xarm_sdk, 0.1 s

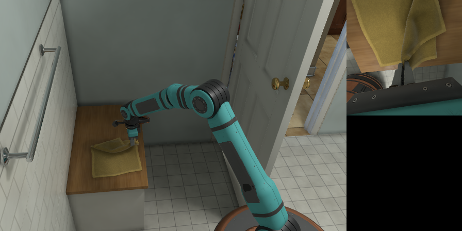R 600 -665 537, 0 0 -100, 12 -99 0, 5. Camera 625 625 1784, -14 -76 -63, -99 14 5
arm.set_servo_cartesian([600.3, -664.6, 537.0, 180.0, 0.0, 6.7])
arm.set_gripper_position(35)

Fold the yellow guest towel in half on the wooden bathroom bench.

arm.set_servo_cartesian([594.7, -616.5, 501.3, 180.1, 0.0, 6.6])
arm.set_gripper_position(3)
